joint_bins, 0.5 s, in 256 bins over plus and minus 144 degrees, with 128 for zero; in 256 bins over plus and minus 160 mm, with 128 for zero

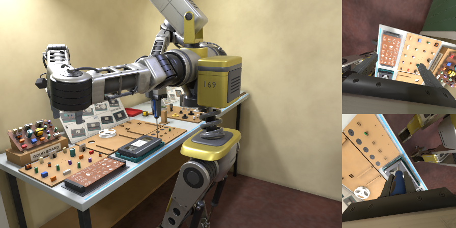R joints 116 11 -113 131 -80 61 -136, 240 -20 966, 0 0 -100, -93 37 0, 25. L joints 55 87 -41 122 96 -102 -55, 324 375 1042, 0 0 -100, 100 0 0, 110. Torso joints 437. Base. Camera -421 881 1304, 52 -80 -30, -84 -54 -2

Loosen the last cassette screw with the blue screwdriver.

127 128 129 128 128 129 110 1 128 128 128 128 128 128 128 255 128 128 128 128
